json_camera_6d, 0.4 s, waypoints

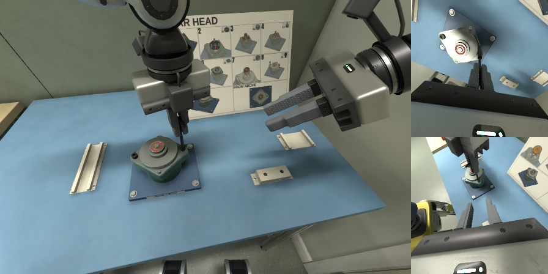R 114 -36 279, -76 34 56, 15 -74 66, 30. L -51 -17 334, 0 66 75, 89 -34 30, 5. Base. Camera 391, 0 -66 -75
{"right": {"position": [0.114, -0.036, 0.279], "rotation": [-0.636, -0.580, -0.510, 0.149, -0.740, 0.655], "gripper": 0.030}, "left": {"position": [-0.051, -0.017, 0.334], "rotation": [-0.454, -0.666, 0.592, 0.891, -0.340, 0.302], "gripper": 0.005}, "base": [0.000, 0.000, 0.000]}

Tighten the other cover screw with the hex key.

{"right": {"position": [0.115, -0.036, 0.279], "rotation": [-0.637, -0.579, -0.510, 0.147, -0.740, 0.656], "gripper": 0.030}, "left": {"position": [-0.050, -0.019, 0.336], "rotation": [-0.968, -0.185, 0.167, 0.250, -0.725, 0.642], "gripper": 0.000}, "base": [0.000, 0.000, 0.000]}
